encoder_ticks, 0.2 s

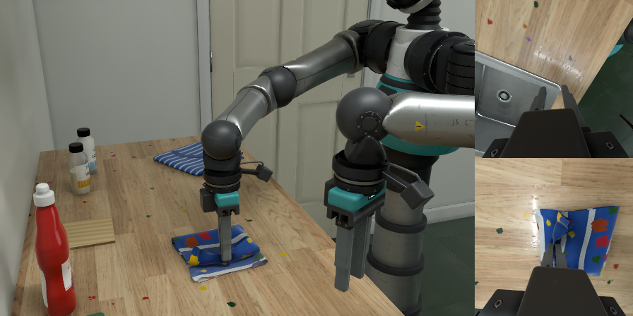R joints 75 -10 -85 43 76 -84 55, 469 102 938, -2 1 -100, -3 -100 -1, 3. L joints 86 77 -85 101 89 -92 -37, 369 376 1050, 0 0 -100, -87 -49 0, 30. Torso joints 330. Camera 685 864 1445, -28 -89 -37, -95 30 0
2900,1932,1077,2539,2909,1091,2678,3,3032,2927,1083,3196,3066,1000,1623,30,330

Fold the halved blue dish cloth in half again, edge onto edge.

2897,1921,1077,2521,2907,1097,2673,0,3032,2928,1083,3196,3067,1001,1623,30,330
